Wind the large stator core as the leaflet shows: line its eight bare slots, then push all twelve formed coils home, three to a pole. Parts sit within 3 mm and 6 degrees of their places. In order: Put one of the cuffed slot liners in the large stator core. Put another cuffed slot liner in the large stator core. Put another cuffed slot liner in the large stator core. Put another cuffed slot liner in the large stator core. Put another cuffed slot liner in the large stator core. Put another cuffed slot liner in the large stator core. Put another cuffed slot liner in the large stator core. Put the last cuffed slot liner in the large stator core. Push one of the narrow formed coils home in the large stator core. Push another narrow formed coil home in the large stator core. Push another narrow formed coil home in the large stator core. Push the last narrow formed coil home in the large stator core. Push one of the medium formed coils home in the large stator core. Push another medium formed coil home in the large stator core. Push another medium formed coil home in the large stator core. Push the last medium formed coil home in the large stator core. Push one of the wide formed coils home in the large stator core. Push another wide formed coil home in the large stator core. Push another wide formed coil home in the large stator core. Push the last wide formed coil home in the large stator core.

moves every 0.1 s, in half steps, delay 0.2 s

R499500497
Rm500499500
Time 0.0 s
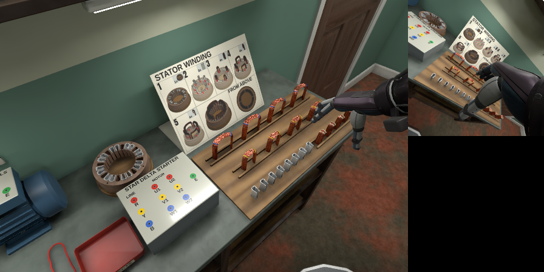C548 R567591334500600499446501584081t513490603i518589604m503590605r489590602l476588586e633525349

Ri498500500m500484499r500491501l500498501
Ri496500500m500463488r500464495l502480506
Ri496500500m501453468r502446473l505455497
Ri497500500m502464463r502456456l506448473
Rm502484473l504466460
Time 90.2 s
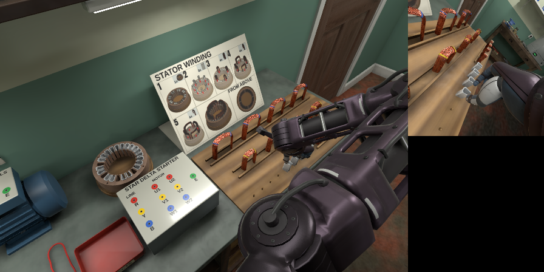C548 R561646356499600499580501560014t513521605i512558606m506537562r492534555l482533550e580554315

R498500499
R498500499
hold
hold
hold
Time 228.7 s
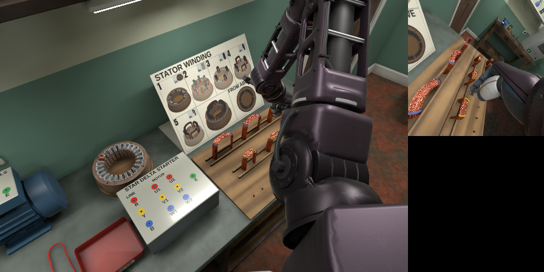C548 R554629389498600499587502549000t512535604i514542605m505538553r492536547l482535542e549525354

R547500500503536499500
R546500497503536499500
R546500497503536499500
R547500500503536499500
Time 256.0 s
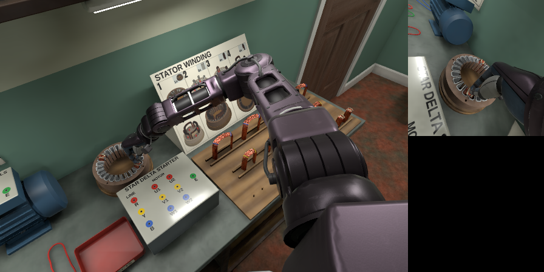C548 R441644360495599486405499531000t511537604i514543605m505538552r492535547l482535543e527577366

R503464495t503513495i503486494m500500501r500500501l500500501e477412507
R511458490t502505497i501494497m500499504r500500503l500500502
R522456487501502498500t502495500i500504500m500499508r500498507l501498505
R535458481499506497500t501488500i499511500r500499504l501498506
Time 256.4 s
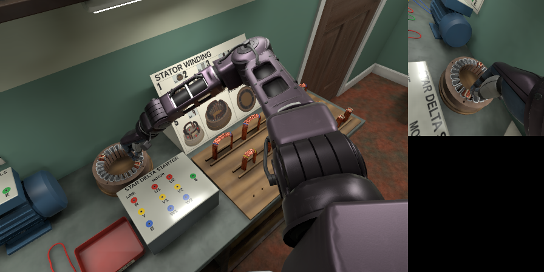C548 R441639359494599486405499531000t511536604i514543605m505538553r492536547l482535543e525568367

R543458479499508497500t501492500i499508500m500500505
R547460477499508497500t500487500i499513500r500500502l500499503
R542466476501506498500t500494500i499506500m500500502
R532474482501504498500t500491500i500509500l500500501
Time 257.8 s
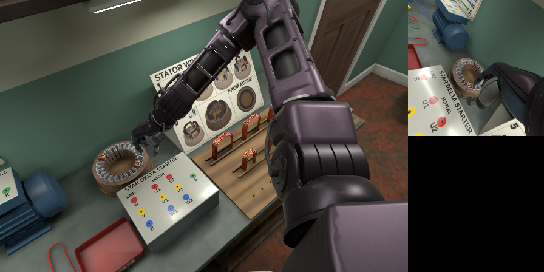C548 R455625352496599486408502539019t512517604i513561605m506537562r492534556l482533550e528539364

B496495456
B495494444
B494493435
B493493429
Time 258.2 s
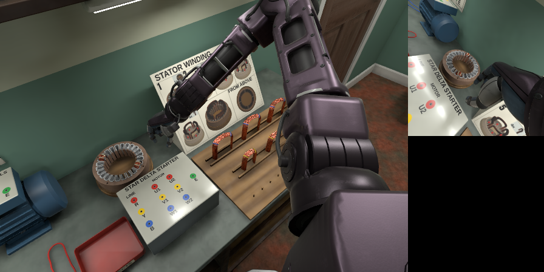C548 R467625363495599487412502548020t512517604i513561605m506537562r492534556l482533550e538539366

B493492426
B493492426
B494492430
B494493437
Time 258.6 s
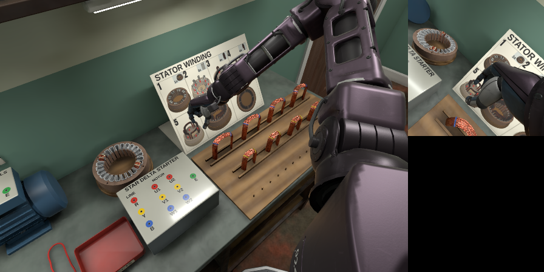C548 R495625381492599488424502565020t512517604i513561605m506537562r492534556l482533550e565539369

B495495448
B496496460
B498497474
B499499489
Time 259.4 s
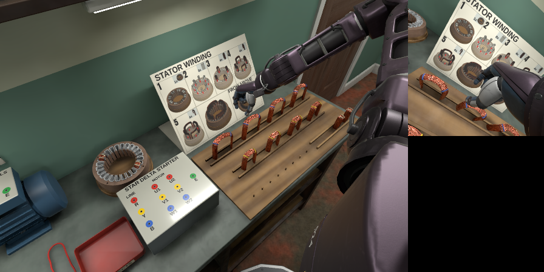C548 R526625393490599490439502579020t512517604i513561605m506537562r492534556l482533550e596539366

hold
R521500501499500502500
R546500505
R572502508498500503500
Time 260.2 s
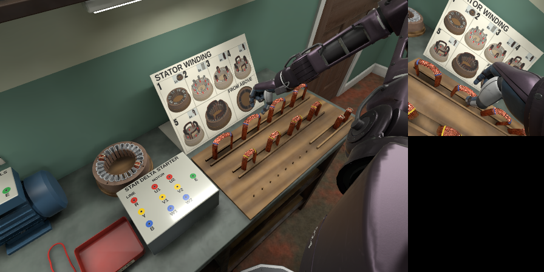C548 R540626394487598489439501579020t513517604i513561605m506537562r492534556l482533550e602535361

R594508515495500504500
R594506515495500504500
R594506515497500505500
R593510512498502503500
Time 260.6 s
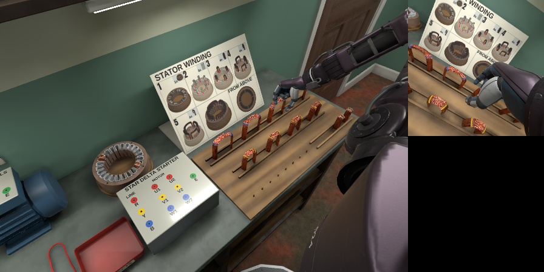C548 R563627398481597485439501579020t513517604i513561605m506537562r492534556l482533550e611534353

R591516508496502502500
R594516507496502502500
R595516508496500502500
R594518507498500503500
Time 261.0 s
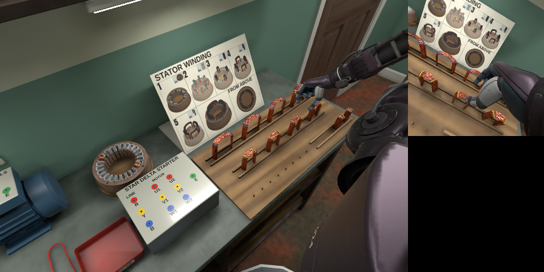C548 R583630400478596483440501580020t513517604i513561605m506537562r492534556l482533550e616536349

R595520506498502503500
R594520507496502502500
R591520508496502502500e506556513
R584522508496500502500
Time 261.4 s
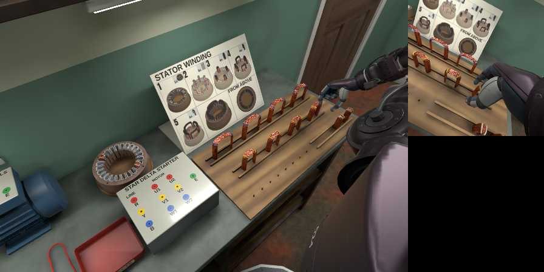C548 R604634402475595481441500580020t513517604i513561605m506537562r492534556l482533550e619542349

R571524506
R538530502
R507532500
R496522500
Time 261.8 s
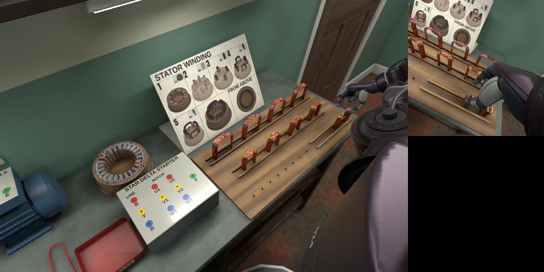C548 R620638404473594479441501580020t513517604i513561605m506537562r492534556l482533550e619555352

hold
hold
hold
hold
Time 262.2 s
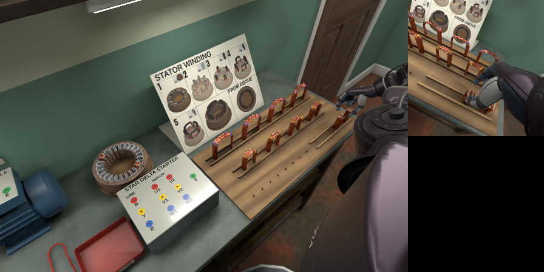C548 R621643404473594479441501580020t513517604i513561605m506537562r492534556l482533550e619560353

hold
R497498498
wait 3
R496500500501496503500e520524479
R500510500e531546465
R503520499500498500500e525554471
R501524498e511548481
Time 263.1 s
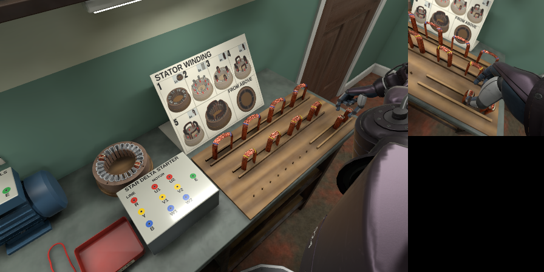C548 R621643404472594479439500579020t513517604i513562605m506537562r492534556l482533550e620561352

R496522500e506542487
R494522499e502540489
R494518499e497536493
R497512498
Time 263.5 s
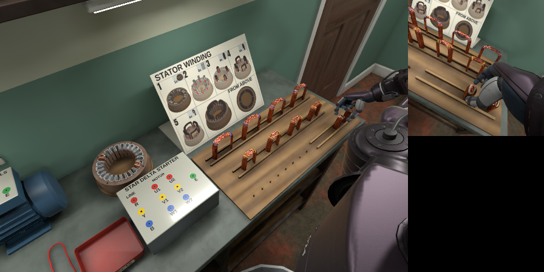C548 R621649404473594478439501579020t513517604i513562605m506537562r492534556l482533550e624571347

hold
hold
hold
hold
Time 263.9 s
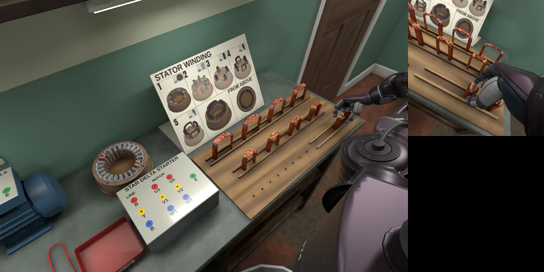C548 R621651404473594478439501579020t513517604i513562605m506537562r492534556l482533550e625574346

hold
Rt500505500i500496500
hold
Ri500496500
Rt500503500i500496500
Rt500503500i500496500
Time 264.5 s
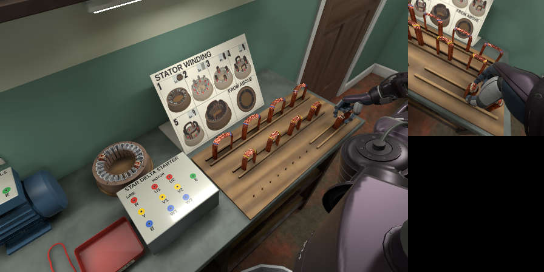C548 R621651404473594478439501579017t513519604i513560605m506537562r492534556l482533550e625574346

Ri500496500
Rt500503500i500496500
Rt500503500i500496500
Rt500503500i500495500
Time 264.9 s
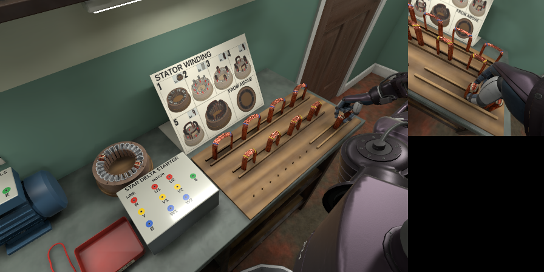C548 R621651404473594478439501579010t513523604i513555605m506537562r492534556l482533550e625574346

Rt500503500i501495500
Rt500503500i501495500
Rt500503500i501495500
Rt500499500i500498500
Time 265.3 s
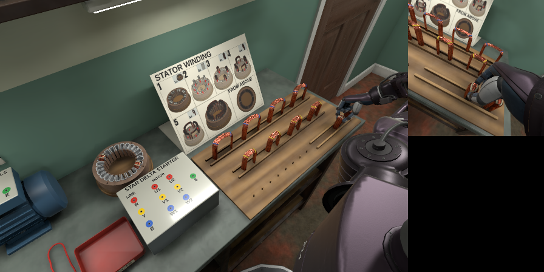C548 R621651404473594478439501579004t513527604i513549605m506537562r492534556l482533550e625574346

Rt500504499i500496498m500500499r500500499l500500499
Rm500500497r500500497l500500498
Rt500507499i500496499
Rm500500497l500500498
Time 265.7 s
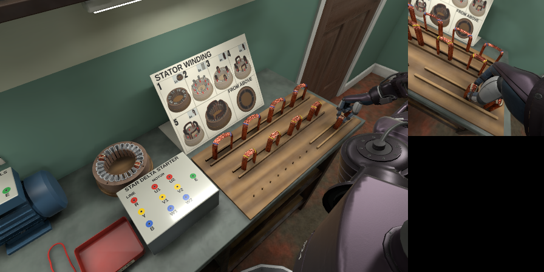C548 R621651404473594478439501579002t513527604i514547606m506537562r492534555l482533550e625574346

Rt501505499m500500498r500500498l500500498
Rt501504499i501495499m500500498
R496498500i501495498l500501499
R495498501
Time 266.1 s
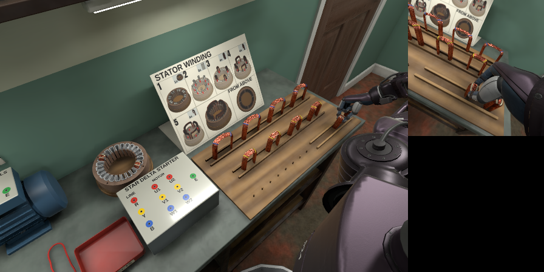C548 R621651404473594478439501579001t513529605i513547606m506537559r492534553l482533548e625574346

hold
hold
hold
hold
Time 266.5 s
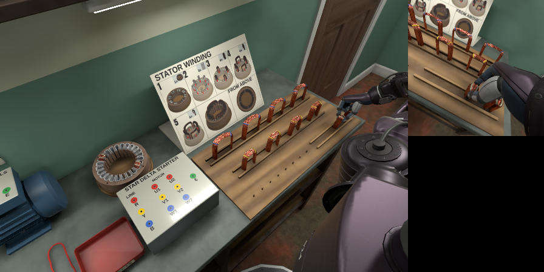C548 R621651404473594478439501579000t513528605i514545605m506537558r492534551l482534547e625574346

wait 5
Ri500497499
R497486498
R496468500
R488450500
R472438500500502500500
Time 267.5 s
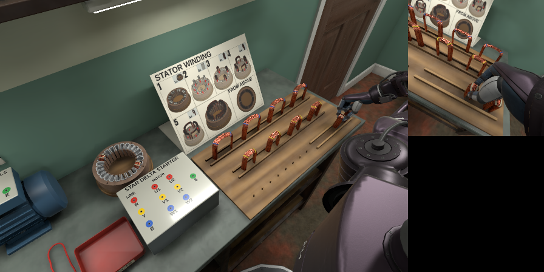C548 R621650404473594478439501579000t513528605i514546605m506537558r492534551l482534547e625574346

R455434501500504500500
R442438503500504500500
R439442505500504500500
R436440506500504500500
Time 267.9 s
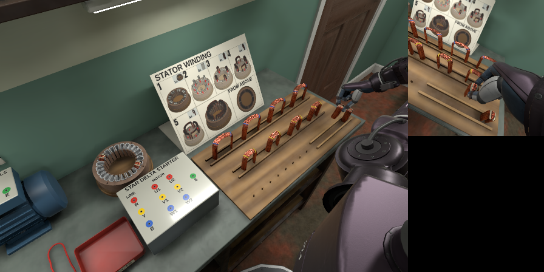C548 R616638405473594479440501580000t513528605i514546605m506537558r492534551l482534547e625562343

R433446502500504500500
R428462499500504500500
R420478496499504502500
R417490494
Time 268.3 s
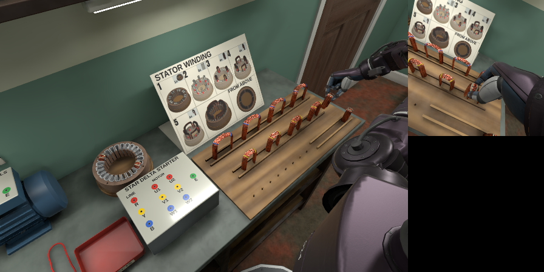C548 R601626406473594480443502582000t513528605i514545605m506537558r492534551l482534547e621550341

R414496492
R412500491502502501500
R410502490
R410500490500502500500
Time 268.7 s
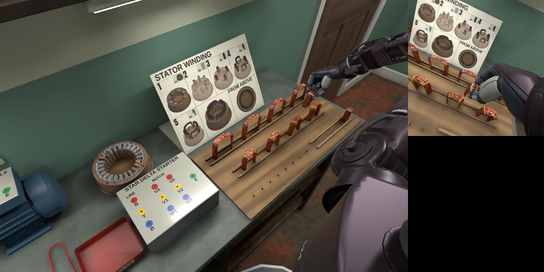C548 R584624405473594479444502583000t513528604i514545605m506537558r492534551l482534547e617544342

R413498490500502500500
R413496490
R416498489502502501500
R413500485
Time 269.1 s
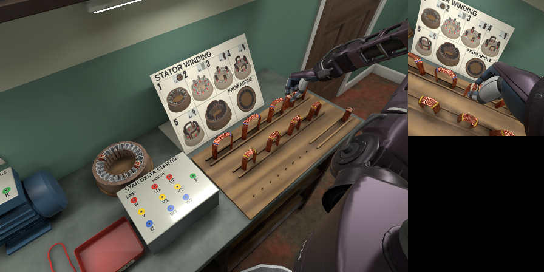C548 R565624403473594480445502584000t513529604i514545605m506537558r492534551l482534547e612540346

R415498479
R419498472
R421498469
R420498466
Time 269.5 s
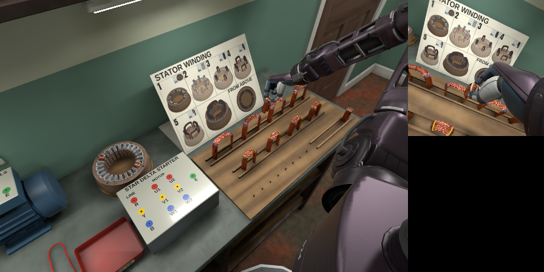C548 R548624400472594481446501584000t513529604i514545605m506537558r492534551l482534547e604538351

R420500466
R419500468
R421500469
R421498469e442494523
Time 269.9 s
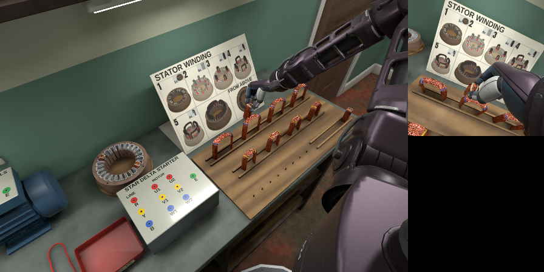C548 R531624393472594481446501584000t513529604i514545605m506537558r492534551l482534547e596535355

R424498468
R427498470
R439500473
R454500479499500502500
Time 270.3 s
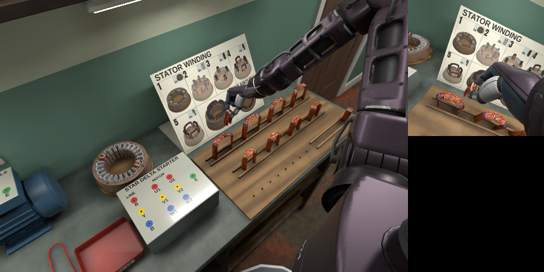C548 R515624386472594481446501584000t513529604i514545605m506537558r492534551l482534547e583534360

R471498487
R487498494
hold
hold
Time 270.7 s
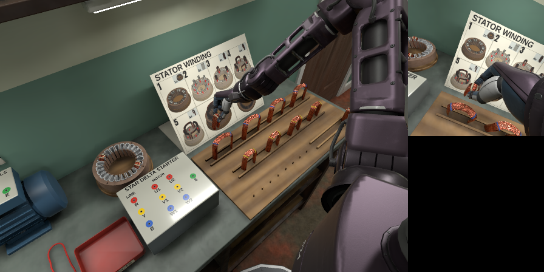C548 R506624383472594480446501584000t513529604i514545605m506537558r492534551l482534547e575534362

hold
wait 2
R501500498
hold
R501498498
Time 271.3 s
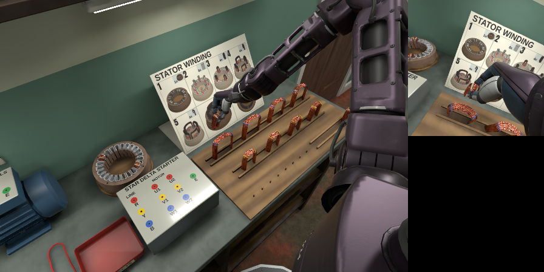C548 R506624383472594480446501584000t513529604i514545605m506537558r492534551l482534547e575534362

hold
hold
hold
Re512510503
Re524520507
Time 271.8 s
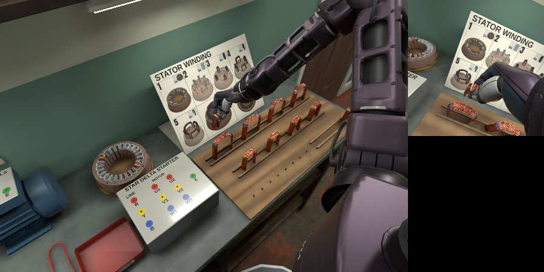C548 R506624383472594480446501584000t513529604i514545605m506537558r492534551l482534547e575534362

Re529526510
Re531530511
Re533534511
Rt500505498e535538512
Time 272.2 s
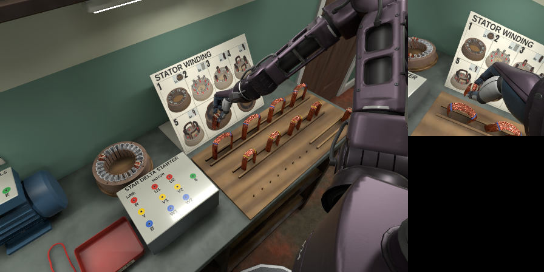C548 R506624383472594480446501584000t513529604i514545605m506537558r492534551l482534547e579537364

Re535544512
Re535550512
Re536554510
Re534560509
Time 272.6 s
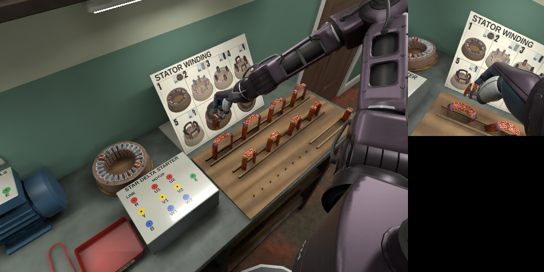C548 R506624383472594480446501584000t513529604i514545605m506537558r492534551l482534547e586545366

Re533564508
Re526564507
R499500497e522558506
Re517550503
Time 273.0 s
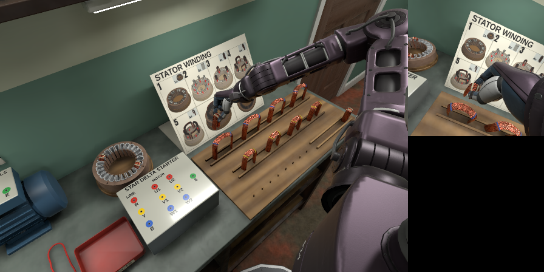C548 R506624383472594480446501584000t513529604i514545605m506537558r492534551l482534547e593558368

Re511542502
Re507534500
Re504526500
hold
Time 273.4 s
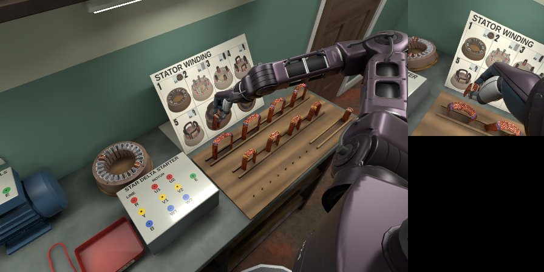C548 R506624383472594480446501584000t513529604i514545605m506537558r492534551l482534547e597569369

R489498498500504500500
R473500495501510498500
R451500492501516498500
R433500490500522500500e429580525
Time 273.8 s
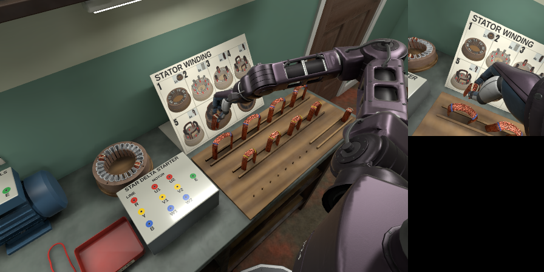C548 R505624383472594481448501585000t513529604i514545605m506537558r492534551l482534547e597573369

R425498490500526500500
R421496488502526501500e400560519
R425500485500524500500e405520518
R430500488500522500500e414472516
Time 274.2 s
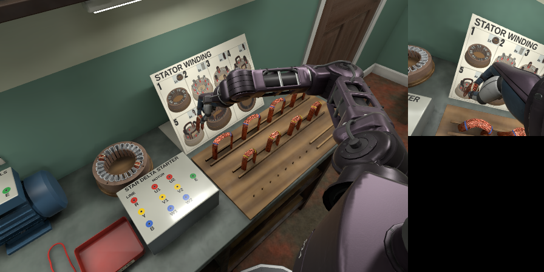C548 R491624381469594485462502592000t513530604i514545605m506537558r492534551l482534547e583589374

R436500490502522501500e420444513
R435498489502522501500e414434507
R429498490500524500500e406434497
R425498490501526498500e398436488
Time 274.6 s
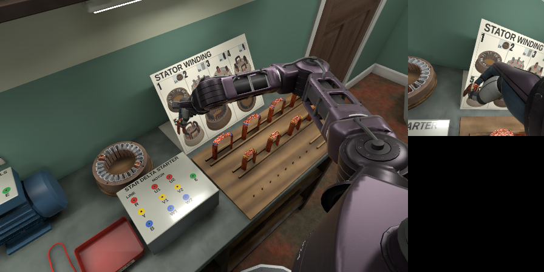C548 R476625379467594491478502597000t513530604i514545605m506537558r492534551l482534547e563587377

R424502487503526499500e397446478
R423502489502526501500
R425504490499526502500e403470460
R425508492496528500500e403474451
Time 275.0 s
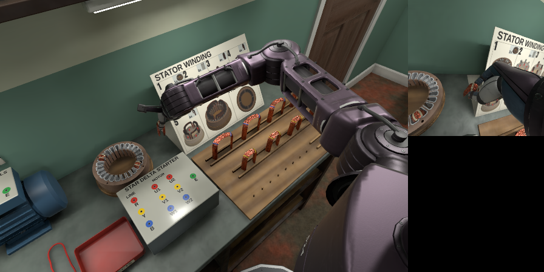C548 R462625377467594497494501600000t513530604i514545605m506537558r492534551l482534547e542574375

R426512495493530500500
R425518497491530499500
R427520501490530501500
R440522499492524502500
